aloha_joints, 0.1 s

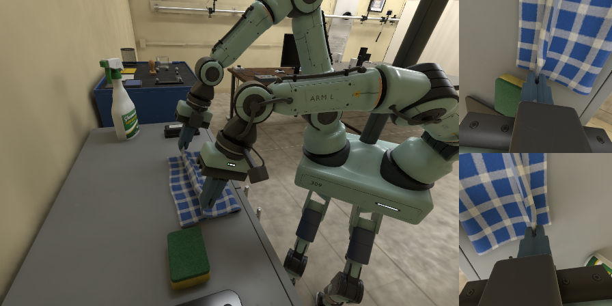R joints 58 -4 11 118 -9 25 -90, 229 -511 58, 27 -25 -93, 69 -63 37, 4. L joints -45 67 17 47 -43 61 -68, 392 -320 57, 28 -25 -93, -68 63 -37, 4. Torso joints 280. Camera 673 -137 382, -76 -37 -53, -46 89 4
[-0.793, 1.177, 0.300, 0.812, -0.755, 1.062, -1.180, 0.04, 1.006, -0.076, 0.197, 2.057, -0.159, 0.433, -1.575, 0.04, 0.280]

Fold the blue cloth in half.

[-0.784, 1.218, 0.285, 0.806, -0.778, 0.977, -1.167, 0.04, 1.011, -0.013, 0.198, 2.068, -0.193, 0.310, -1.547, 0.04, 0.280]
